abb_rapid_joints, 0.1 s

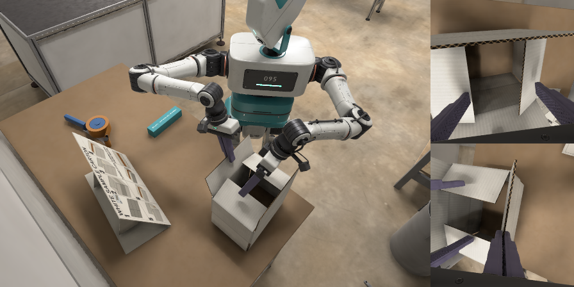R joints 105 51 -84 113 -77 82 99, 449 -135 1041, 20 30 -93, -53 -77 -36, 2. L joints 91 10 -69 73 90 -89 -58, 528 -56 1024, 8 -36 -93, 84 -48 25, 128. Torso joints 326. Base. Camera 1043 -170 1853, -63 -2 -78, -7 100 3
T_ROB_R: MoveAbsJ [105.5,50.6,-83.6,112.6,-76.5,81.7,98.9], vmax, fine, tool0;
T_ROB_R: g_MoveTo 2.4;
T_ROB_L: MoveAbsJ [91.0,9.9,-69.4,72.8,90.3,-89.3,-58.4], vmax, fine, tool0;
T_ROB_L: g_MoveTo 127.9;
Set_torso [326.0];
Set_base [0.0,0.0,0.0];

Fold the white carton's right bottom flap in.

T_ROB_R: MoveAbsJ [105.6,50.1,-83.9,112.6,-76.7,82.4,98.5], vmax, fine, tool0;
T_ROB_R: g_MoveTo 0.0;
T_ROB_L: MoveAbsJ [91.4,4.4,-71.0,57.4,92.5,-94.6,-69.0], vmax, fine, tool0;
T_ROB_L: g_MoveTo 127.8;
